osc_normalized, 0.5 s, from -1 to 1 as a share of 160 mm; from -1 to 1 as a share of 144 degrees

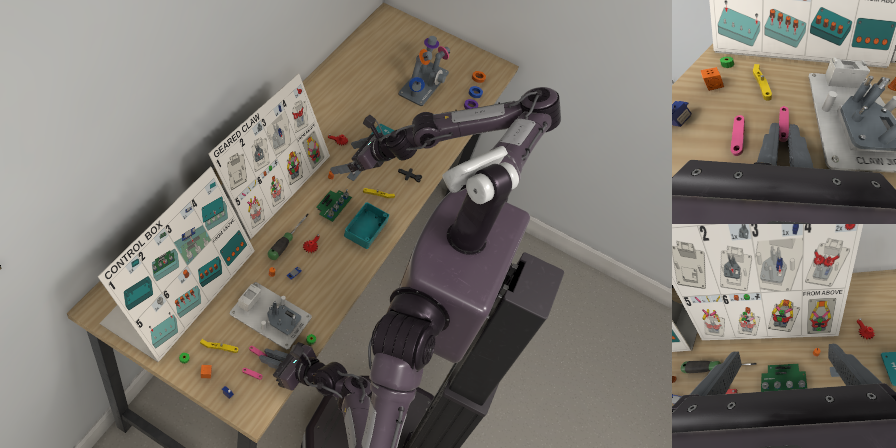R 460 -390 211, 71 -3 -71, -4 -100 0, 110. L 377 168 15, 87 -9 -48, -9 -100 1, 12. Base. Camera 35 915 1674, 18 -58 -79, -88 -45 13

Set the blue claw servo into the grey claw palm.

[0.000, 0.000, 0.000, 0.000, 0.000, 0.000, -1.00, 0.003, 0.004, 0.054, 0.002, 0.010, -0.001, 0.39, 0.000, 0.000, 0.000]
